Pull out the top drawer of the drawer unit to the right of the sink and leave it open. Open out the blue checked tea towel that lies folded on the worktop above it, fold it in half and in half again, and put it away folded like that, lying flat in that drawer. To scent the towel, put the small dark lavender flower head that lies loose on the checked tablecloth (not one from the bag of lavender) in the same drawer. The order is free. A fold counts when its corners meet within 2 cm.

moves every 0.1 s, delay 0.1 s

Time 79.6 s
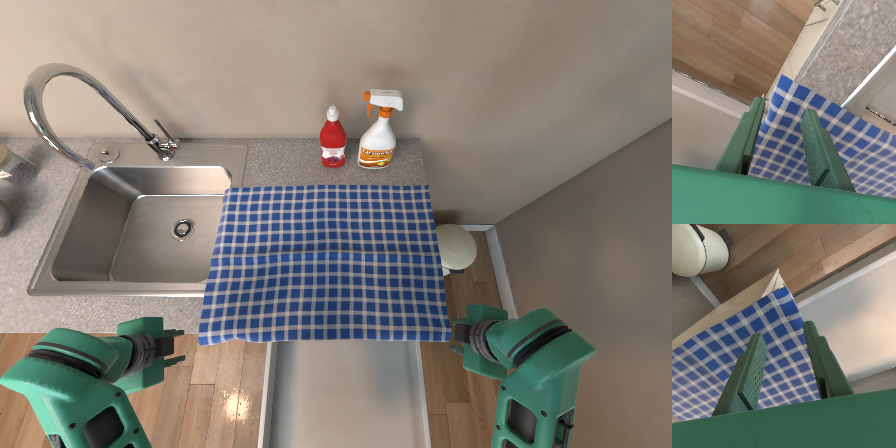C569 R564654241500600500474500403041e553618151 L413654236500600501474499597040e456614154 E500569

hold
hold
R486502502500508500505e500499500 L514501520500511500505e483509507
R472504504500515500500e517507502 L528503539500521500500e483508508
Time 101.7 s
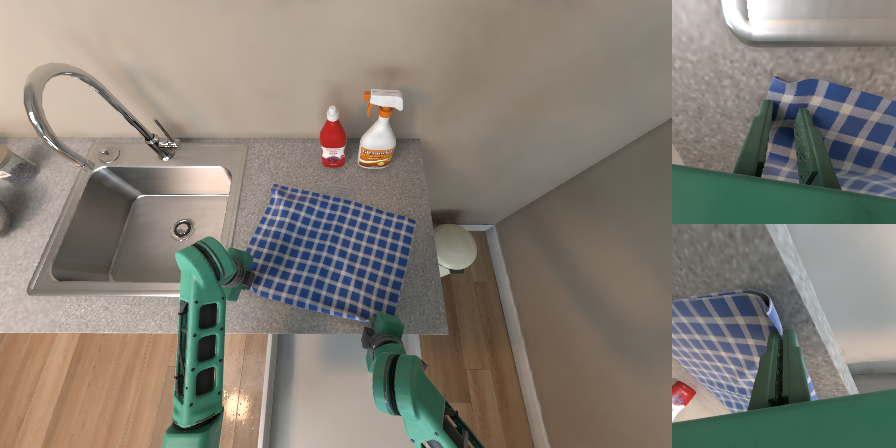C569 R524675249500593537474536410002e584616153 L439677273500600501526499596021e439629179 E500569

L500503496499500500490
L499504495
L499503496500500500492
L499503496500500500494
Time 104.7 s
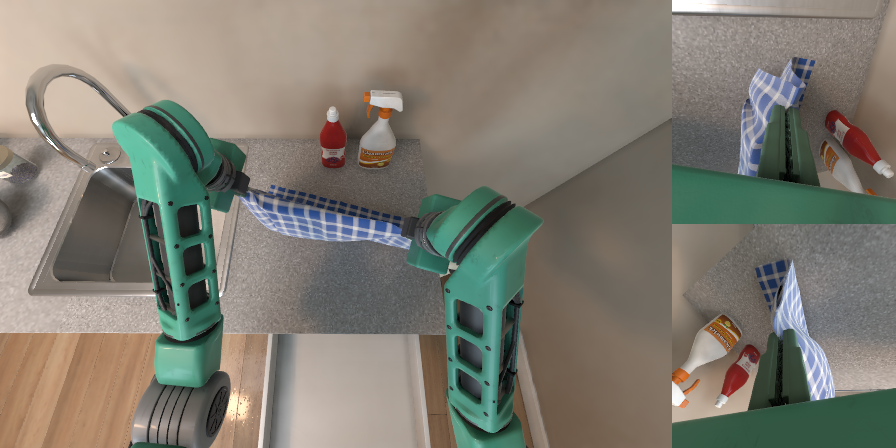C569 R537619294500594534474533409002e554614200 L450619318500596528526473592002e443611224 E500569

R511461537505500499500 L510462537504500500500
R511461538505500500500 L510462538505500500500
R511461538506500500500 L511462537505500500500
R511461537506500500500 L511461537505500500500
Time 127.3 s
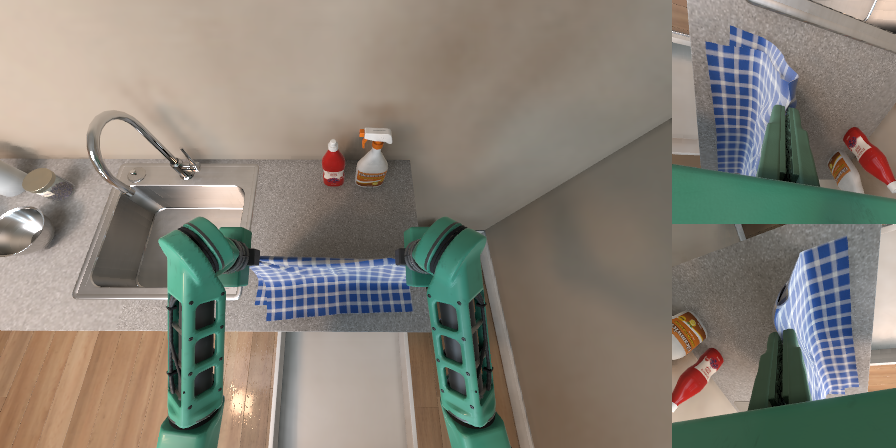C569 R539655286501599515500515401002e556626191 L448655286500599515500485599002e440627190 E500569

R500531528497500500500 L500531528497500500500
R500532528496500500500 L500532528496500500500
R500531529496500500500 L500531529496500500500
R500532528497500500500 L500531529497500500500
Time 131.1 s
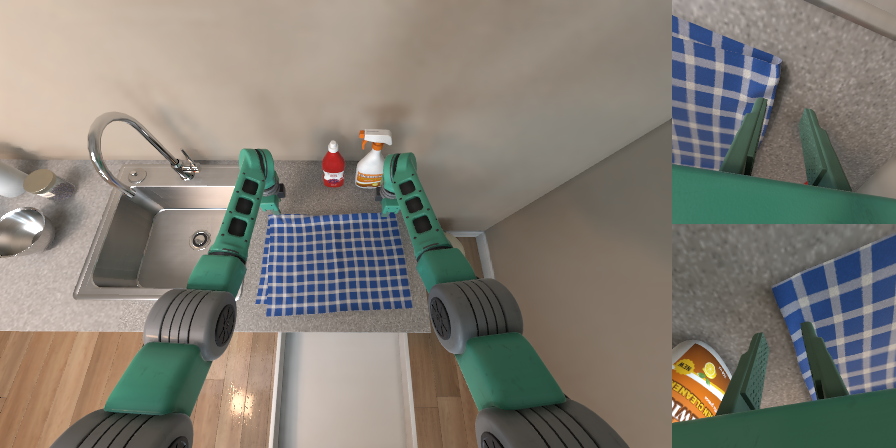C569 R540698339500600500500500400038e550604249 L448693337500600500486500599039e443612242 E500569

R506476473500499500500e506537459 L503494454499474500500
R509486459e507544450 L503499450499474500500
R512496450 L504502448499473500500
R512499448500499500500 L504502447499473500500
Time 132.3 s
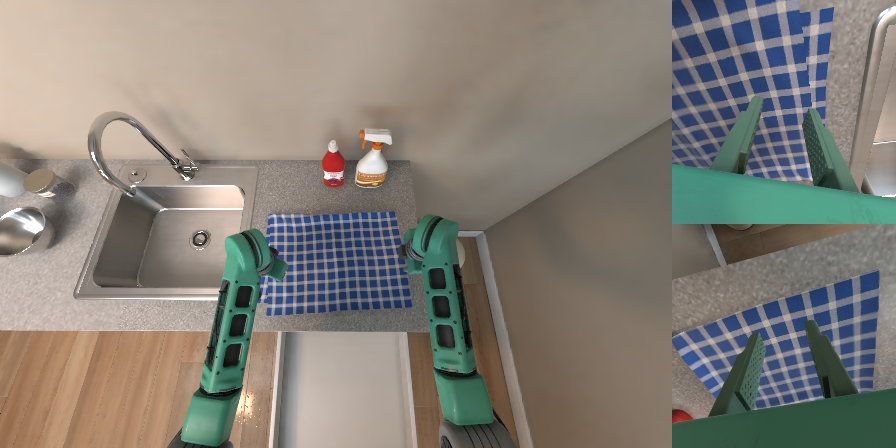C569 R552691286500600500503500400045e557632188 L452691277500600500405500530044e439634181 E500569

R506514449499499500500 L502513447500476500500
R503519453 L501520448499479500500
R501515470 L500516465499487500500
R500506488
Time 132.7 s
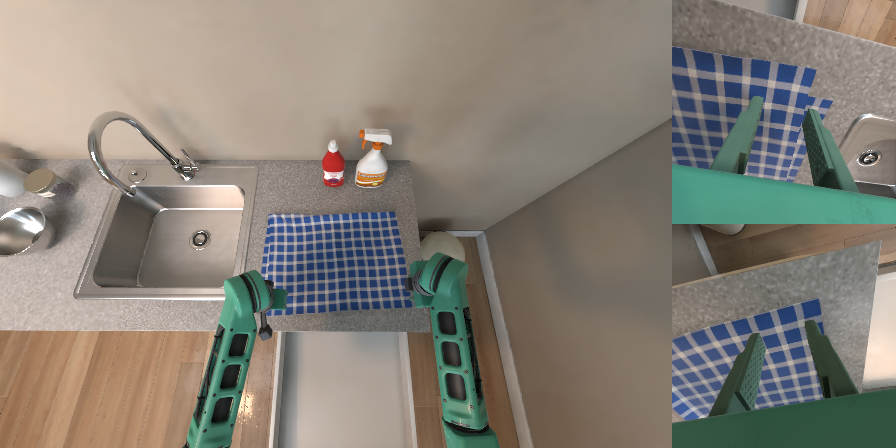C569 R555696266500600500505500400045e558631171 L453697256500600499400500499044e435632163 E500569

hold
L500500501
hold
R499504500 L499504500
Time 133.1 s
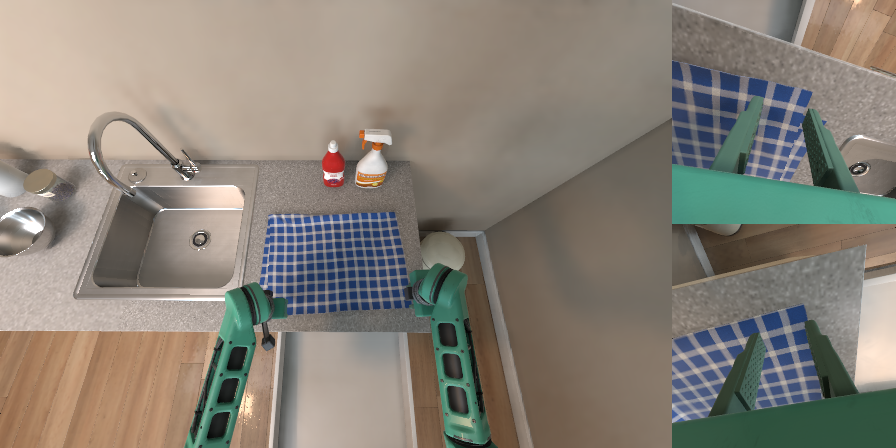C569 R555697265500600500504500400045e558631170 L453697255500600500400500497044e435632162 E500569

R499511501500499500500 L499510502
R498518500 L498517502
R498520500 L498519502
R498518501 L498518502
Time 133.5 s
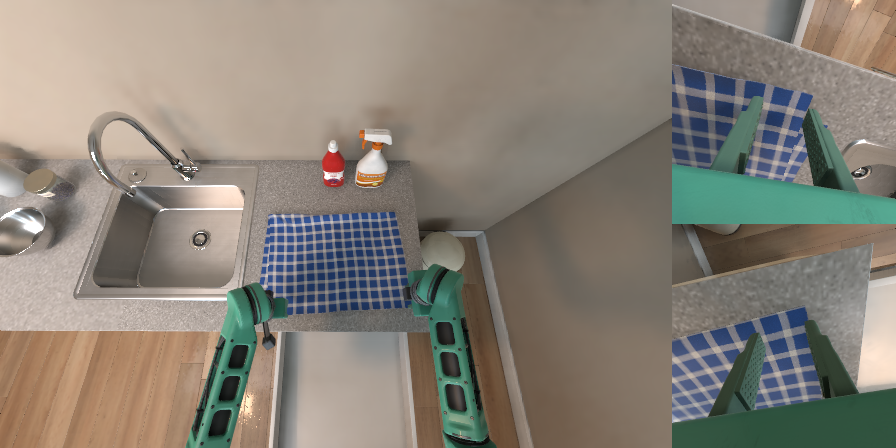C569 R554702265500600499505499400045e558632171 L452702255500600499400500497044e435632163 E500569

R499514501 L498514501
R499510501 L499510500
R500509499 L500508500
R500507500 L500506500
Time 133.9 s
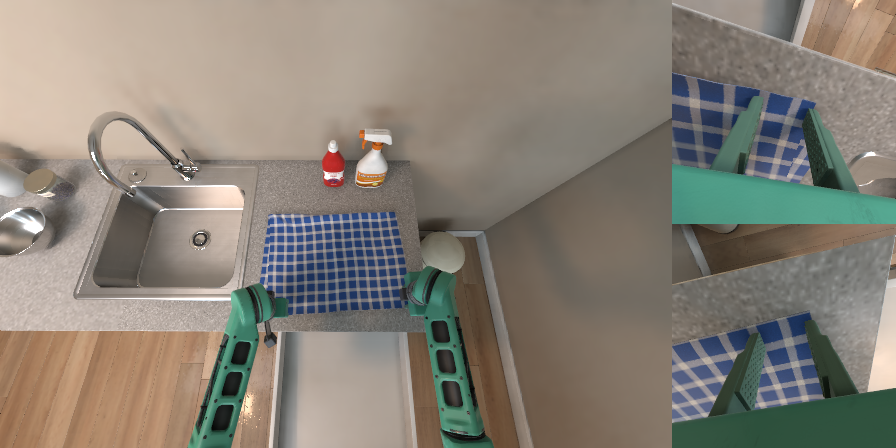C569 R553708265500600499505499400045e558632172 L452707256500600499400500497044e436633164 E500569

L500504500
R500503499
hold
hold
R500503500500499500495 L501503499500500500496
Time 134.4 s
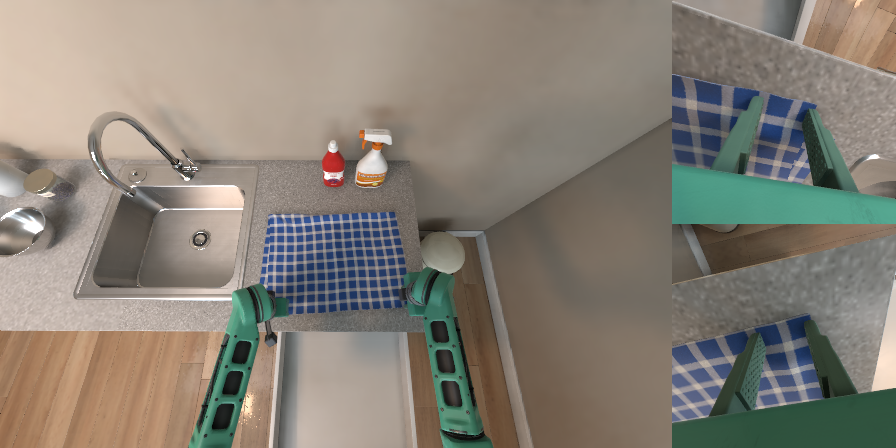C569 R553708265500600500505500400044e558632172 L452708256500600500400500497044e436633164 E500569

R500503501500499500490 L502503499500500500490
R500504501499500499490 L502503498500500501490
R500504501499500499490 L502504498499500501490
R500504501 L503504498499500500500
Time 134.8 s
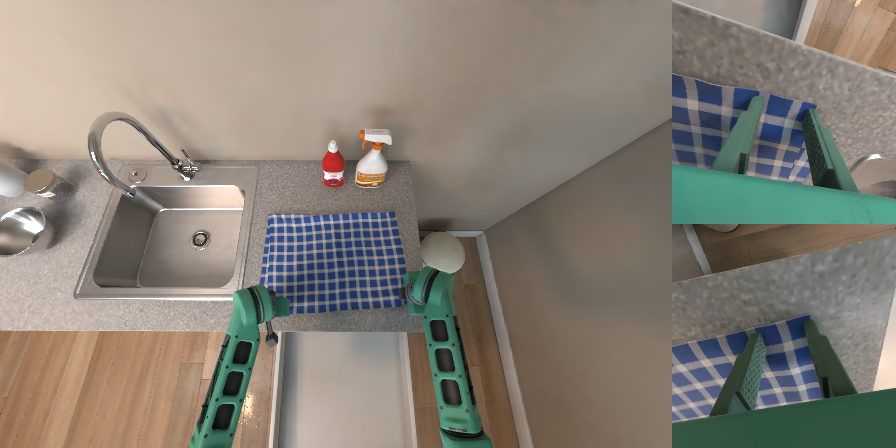C569 R553708266500600500506500400042e558632172 L453708256500600500400500497038e435633164 E500569

R500504501500500500490 L502503498499500500490
R500504500500500500490 L502503498
R500504500 L502503499500500500490
R500504501499500500500 L503504499
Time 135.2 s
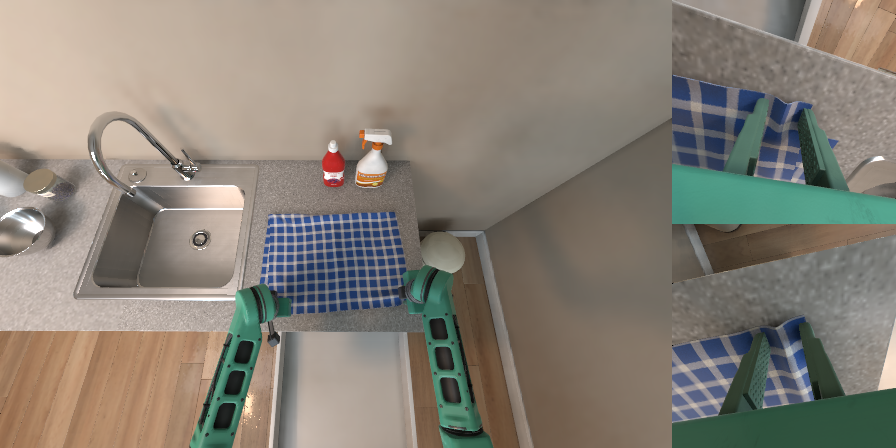C569 R553709267500600501506501400033e558633173 L454709256500600500400500497033e435633164 E500569

R500504501499500500490 L503504498500500500490
R500504501499501500490 L502503498499500501490
R500503500499500500490 L502503498499500501490
R500503501500500500496 L502502499500500500496
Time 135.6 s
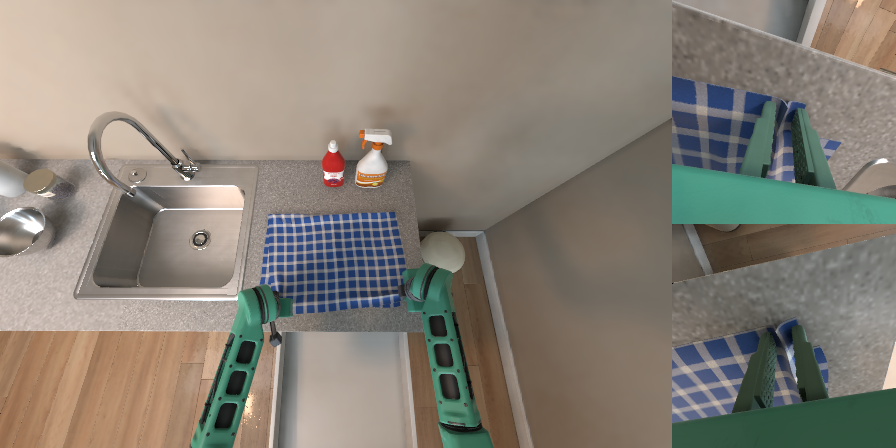C569 R553709268500600500506500400014e558633175 L455709256500600500400500497014e435633165 E500569

R500503501500500500497 L502502499500500500497
R500503501 L502502498
R501503502499500500494 L503503499499500500494
R501504502499500499493 L503503499500500500493
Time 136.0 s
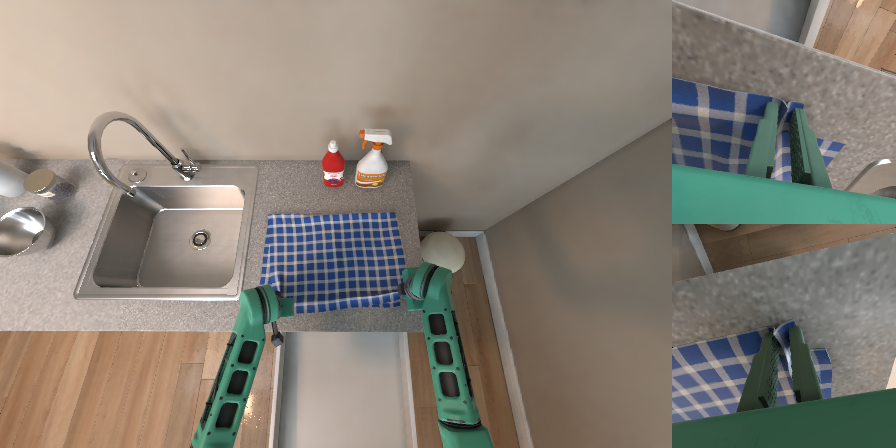C569 R553710269499600500506500400013e558633176 L456709256500600500400500497012e435633165 E500569

R500504502500500499494 L503503499500500500494
R500503502 L503503498
R500503501500500500495 L503503498
R500503501
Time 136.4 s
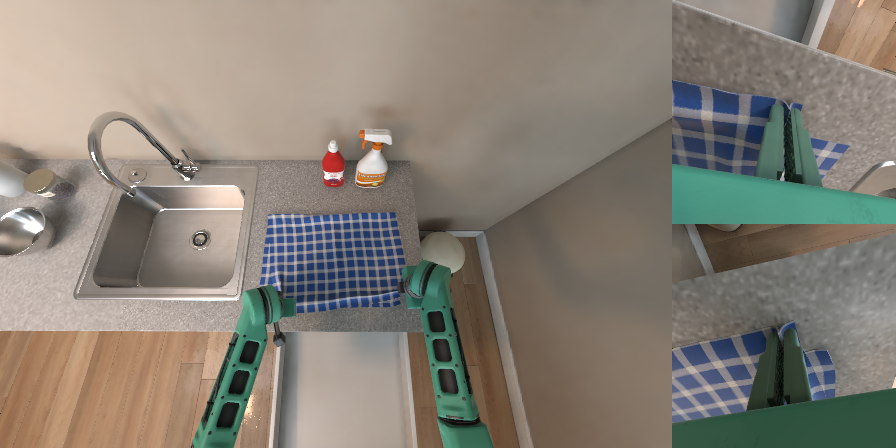C569 R553710271500600501506501400003e558633177 L457710256500600501400500497004e434633165 E500569

hold
L501503499499500500495
hold
hold
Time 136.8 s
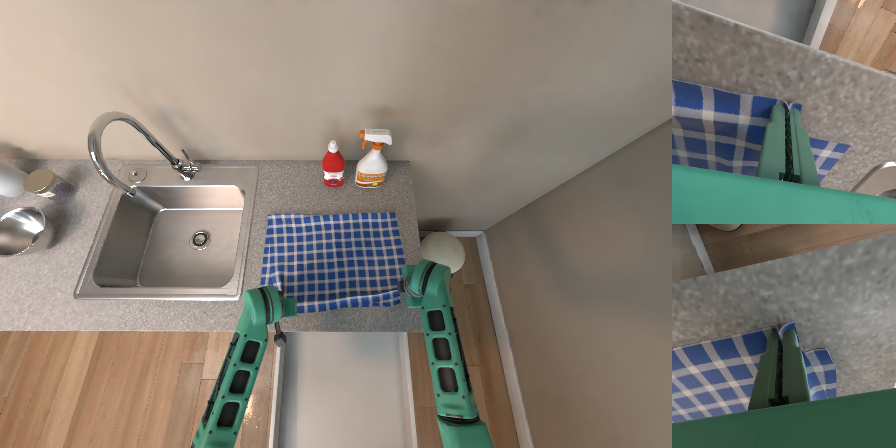C569 R553710271500600501506501400002e558633177 L457710256500600500400500497002e434633165 E500569

hold
hold
R500493502 L500490503
R500482506 L500478508
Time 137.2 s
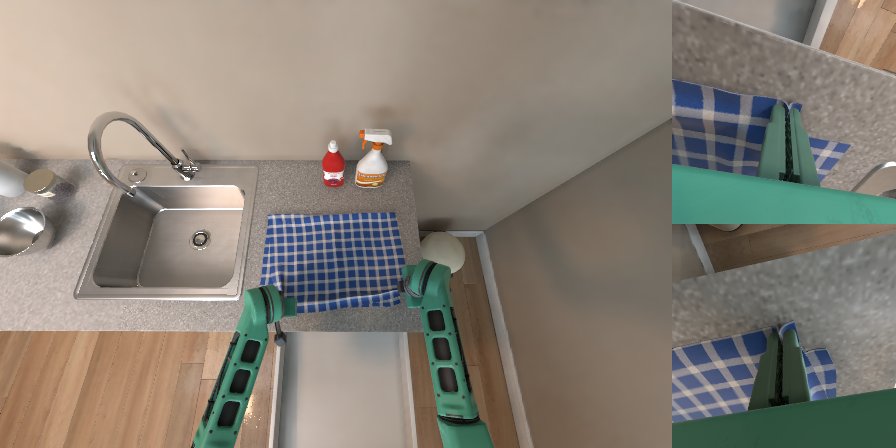C569 R553709271500600500506500400002e558633177 L457709256500600500400500497002e434633166 E500569

R499473512 L499468515
R499471515 L499466517501500500500
R498468518501501500500 L498461522
R498464522502501500500 L497457528502501500500
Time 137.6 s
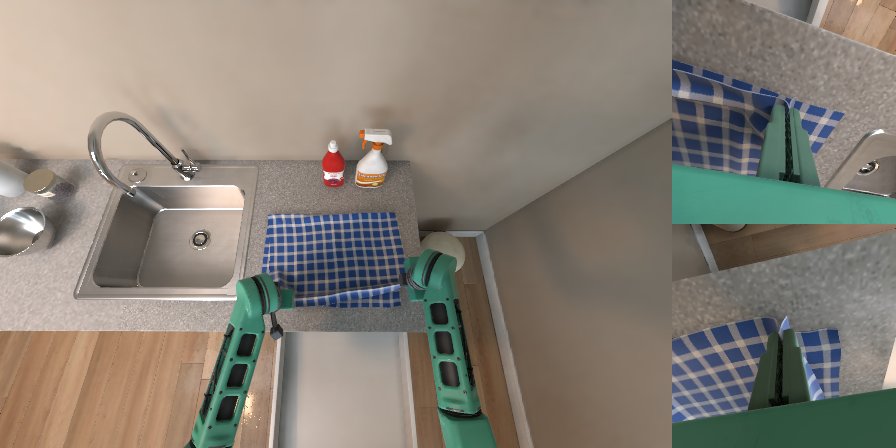C569 R553698276500600501506501400002e558632181 L457695263500600501400500497002e436634170 E500569

R497461527502501500500 L496454533503501500500
R496461529502500500500 L496456533503501501500
R496463529503501500500 L496457534503501501500
R496464529503501500500 L496458536503501500500
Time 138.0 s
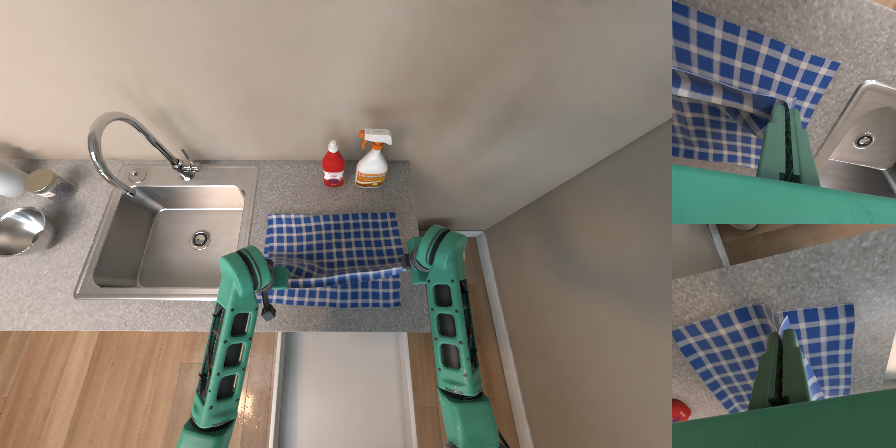C569 R551682287500600505504505400002e557631191 L455677277500600505400500498002e439633182 E500569

R497465530503501500500 L496459536503501500500
R496465532503501500500 L495460538503501500500
R496466533504501500500 L495461539504501500500
R496468534504501500500 L495463540504501500500
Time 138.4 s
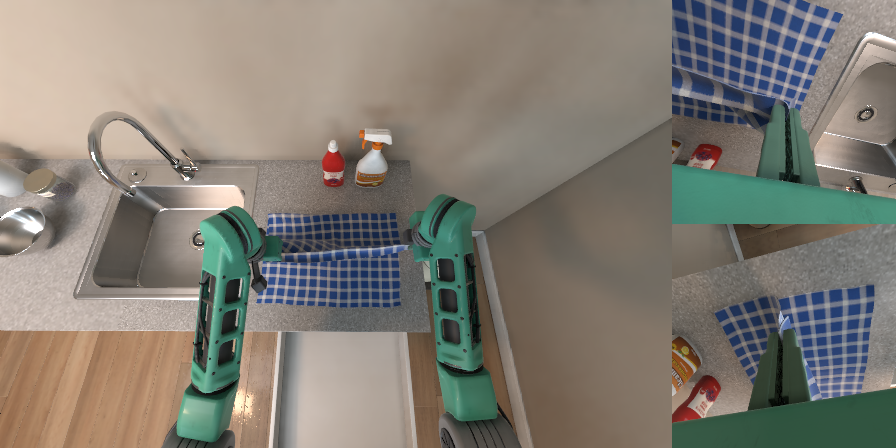C569 R550668300500600509503509400002e556628203 L453660292500600510400500500002e441631198 E500569

R496469535504501500500 L495465542504501501500
R496470537504501500500 L495467544504501501500
R495472538504501501500 L495469547504501500500
R495474539504501501500 L495473548505502500500
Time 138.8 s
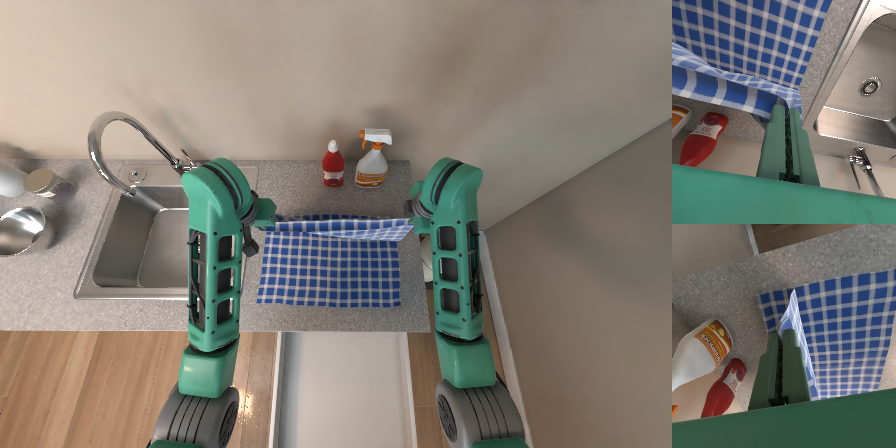C569 R548656315500599514502514401002e555623217 L451647310500599515400500501002e443624215 E500569

R495477541505501500500 L495478551505502500500
R495480543506501500500 L495484552505501500500
R495486545506501500500 L496489554505500500500
R496492544506501500500 L497494553506501500500
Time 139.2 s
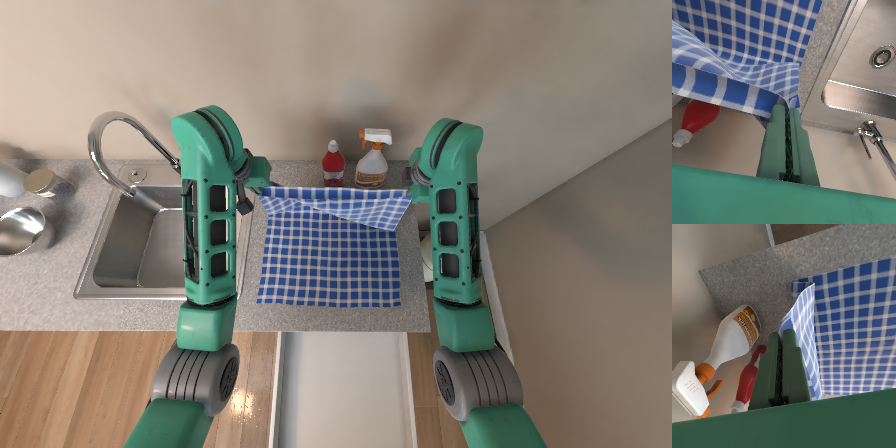C569 R546648332500598521500521402002e554616230 L450640331500598520400500503002e443617232 E500569

R498498540505501500500 L498500547505501500500
R499503534504501501500 L499504540504500500500
R500507530504500501500 L500509535504500500500
R500509527503500500500 L500510533
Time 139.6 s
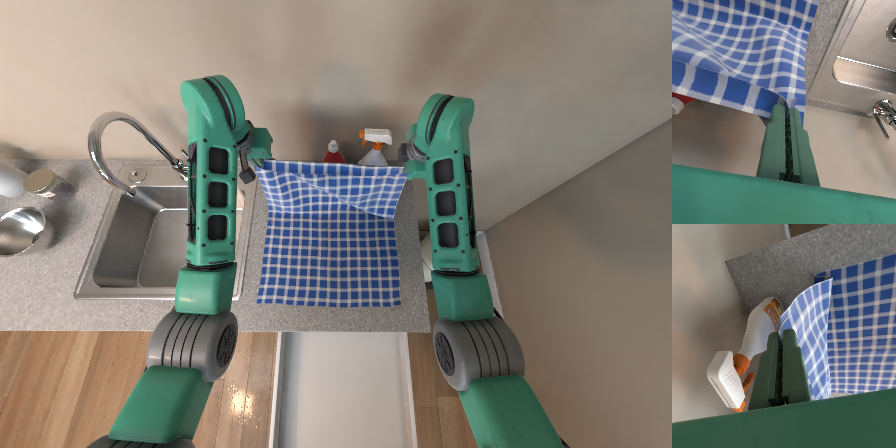C569 R545648347500597526499526403002e553610239 L449640348500597525400499503002e443609243 E500569

R500506517 L500508520502500500500
R500503507
R500502500501500500500 L501503500
hold
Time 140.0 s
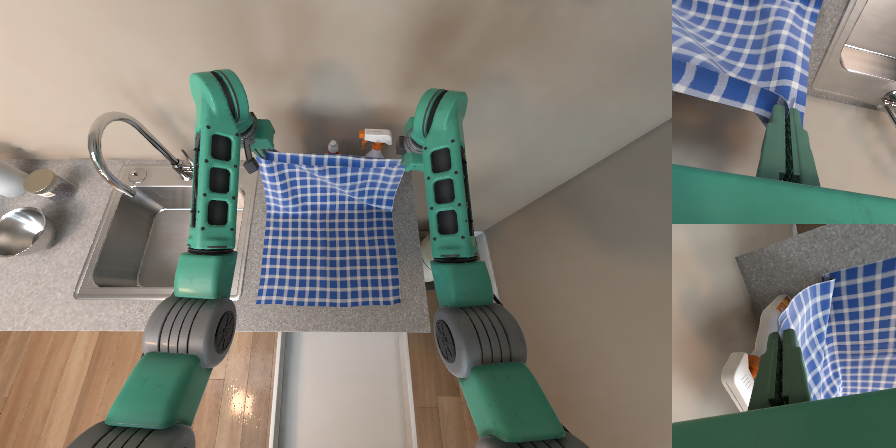C569 R545650352500596527499527404002e553609242 L449642353500596527400499503002e443607245 E500569

R500500500
hold
hold
hold
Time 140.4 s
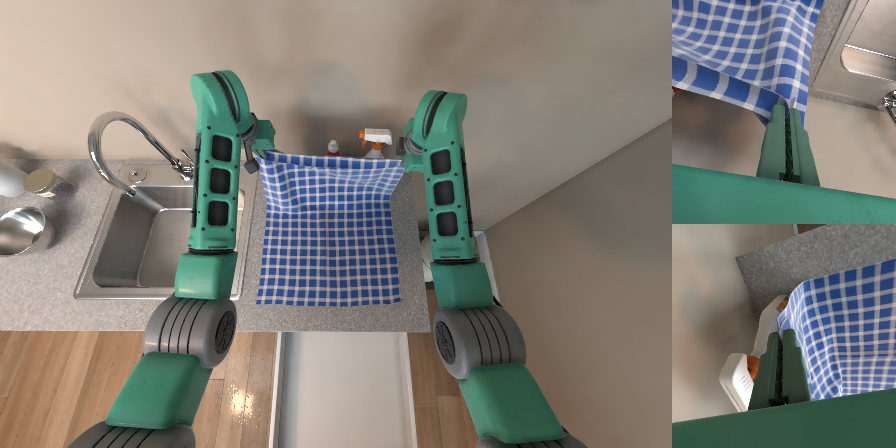C569 R545650352500596528499528404002e553609242 L449642353500596527400499503002e443607245 E500569

R500500497 L500500496
R501498482499500500500 L500498479499500500500
R501497464498500500500 L500496459498500500500
R501497453497500500500 L500497446497500500500
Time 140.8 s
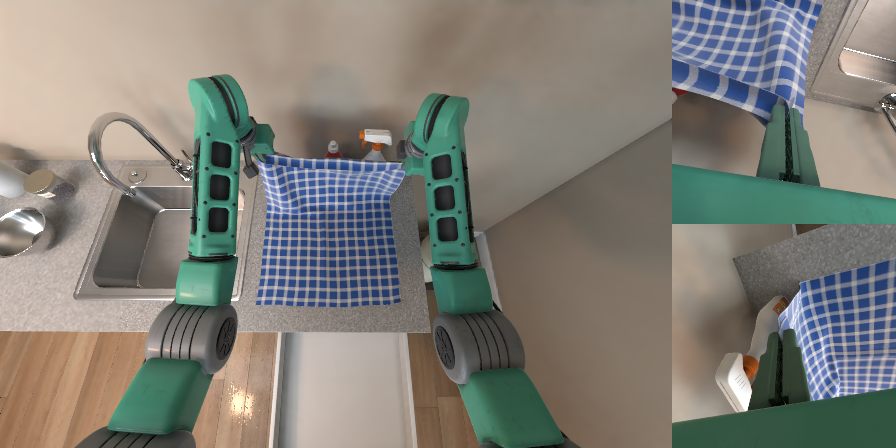C569 R546649345500596527499527404002e553613237 L449641346500596527400499503002e443612240 E500569

R501499452496500500500 L500499444496500500500
R501502454495500500500 L500504446496500500500
R500508454495500500500 L500509447495500500500
R500515454495500500500 L500517447494500500500
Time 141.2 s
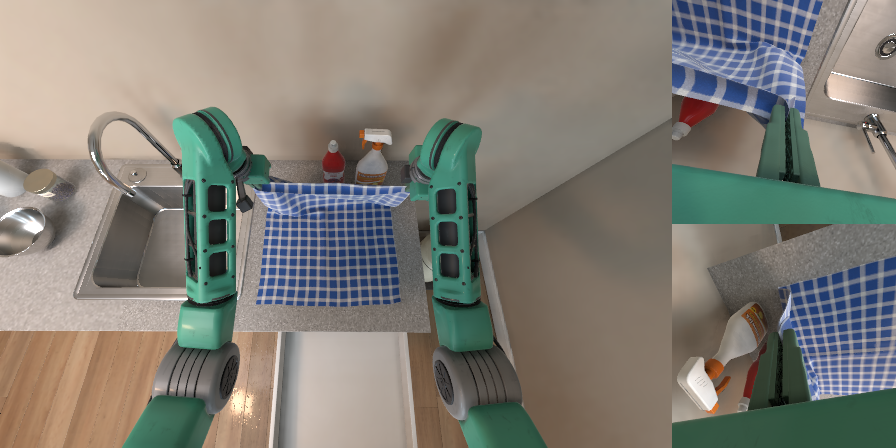C569 R546650326500598522499522402002e554620223 L449643324500597522400499503002e442621224 E500569

R500520456495500500500 L500521449494500500500
R499524458494500500500 L501526451495500500500
R499526461495500500500 L500530454495500500500
R500530463495500500500 L500534457495500500500
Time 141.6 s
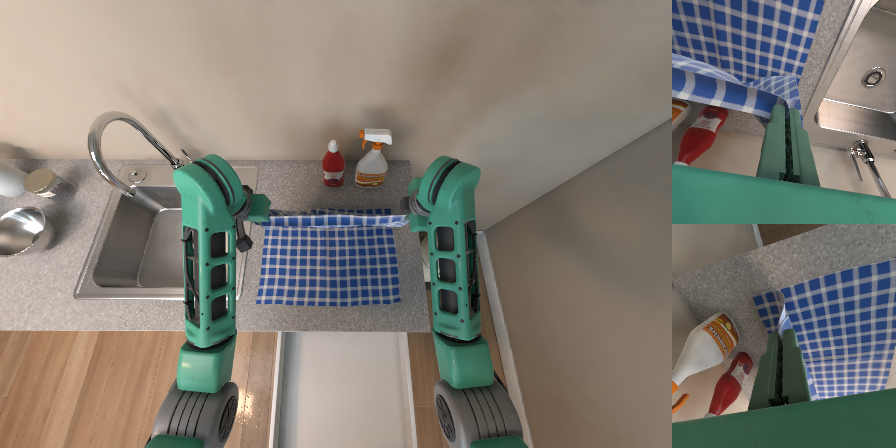C569 R546659309500599515499515401002e555626210 L449652304500599516400500503002e441628208 E500569

R500533465496500500500 L500537459495500500500
R500534468496500500500 L500539463496500500500
R500535470496501500500 L500541465496501500500
R500536471496500500500 L500542466496501500500
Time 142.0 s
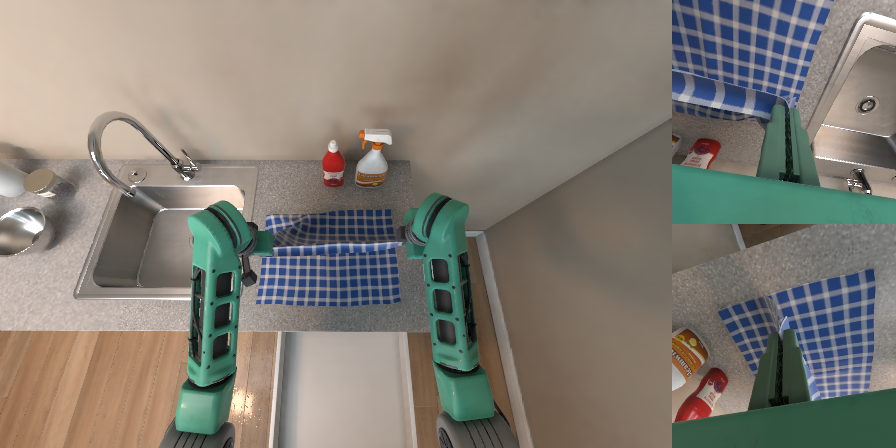C569 R546672295500600510499510400002e556630198 L449668288500600510400500504002e440633192 E500569

R500536471496500500500 L500542467496500500500
R500534473497500500500 L500540469
R500532476497500500500 L500537473497500500500
R500528479497500500500 L500533477497500500500
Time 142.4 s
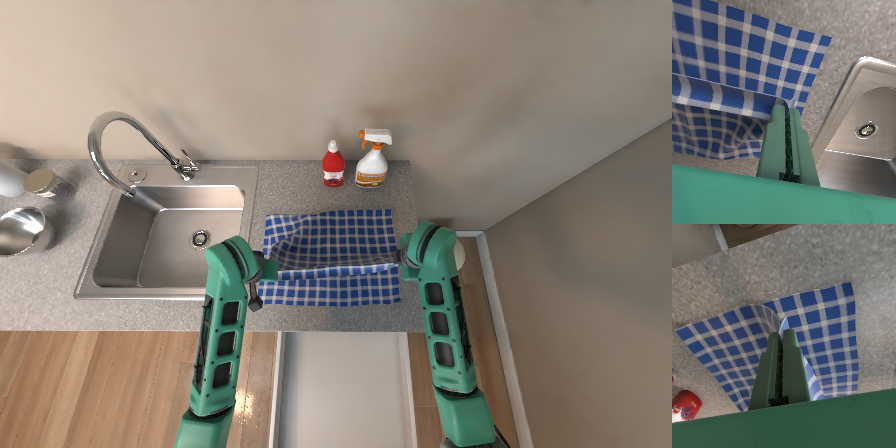C569 R546686285500600505499505400002e557632188 L449684276500600505400500504002e439634180 E500569

R500527481497500500500 L500531480497500500500
R500526482497500500500 L500531480497500500500
R499525483497500500500 L500529481
R500516489 L500519488499500500500
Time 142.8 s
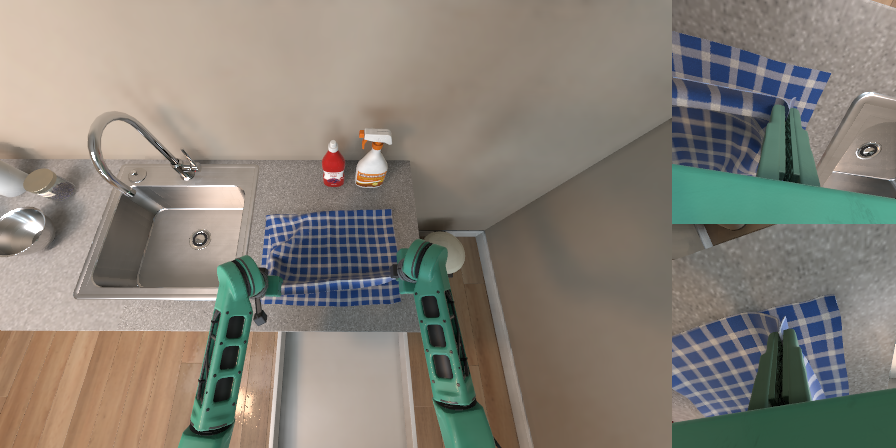C569 R546697277500600501499501400002e558633183 L449697268500600501400500503002e438635173 E500569

hold
hold
R500499501
hold
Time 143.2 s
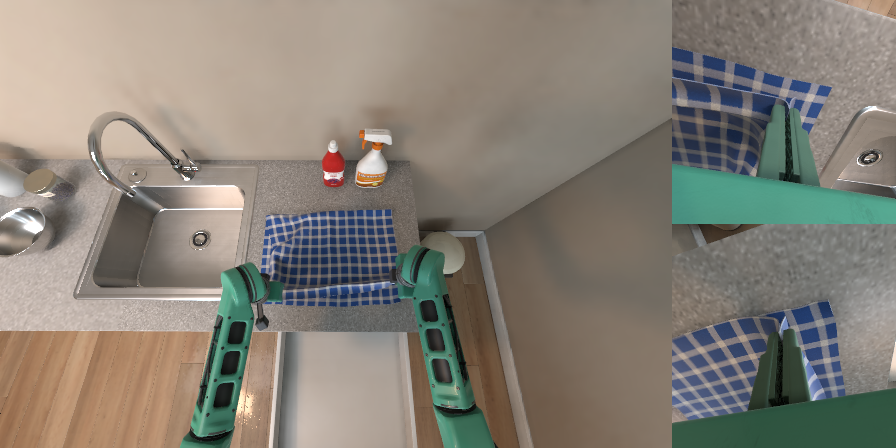C569 R546698276500600500499500400002e558633182 L449699266500600501400500503002e438635172 E500569

hold
hold
R500499501
hold
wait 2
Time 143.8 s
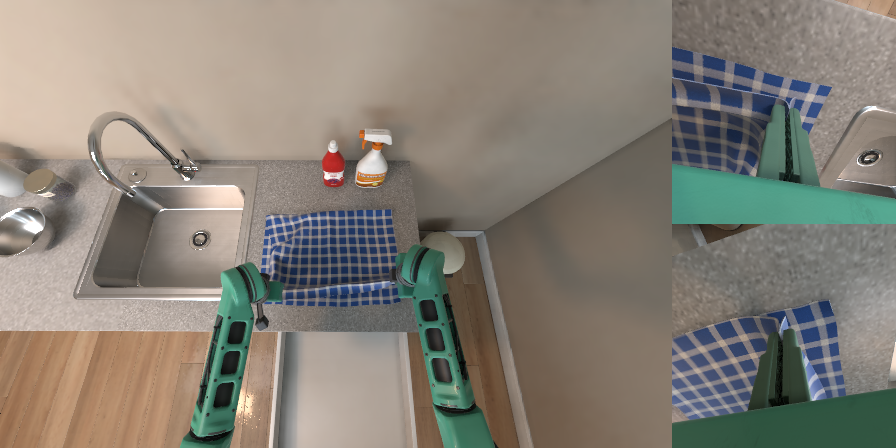C569 R546698276500600500499500400002e558633182 L449699267500600501400500503002e438635172 E500569

R499506496 L498506497
R497512493 L496512494499500500500
R496516491 L496515492
R496515494 L497514494
R498513496 L498512497
